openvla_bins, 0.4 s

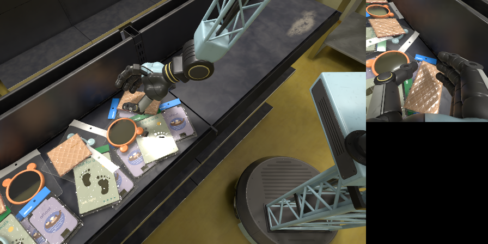R -182 -85 735, -80 28 53, -9 -93 36, 46, tips 0 -35 175, 30 34 177, 0 34 177, -30 36 177. Camera 670, -2 -50 -87

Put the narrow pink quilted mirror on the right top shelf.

130 125 127 128 128 128 94 128 128 128 128 128 128 128 128 128 128 128 128
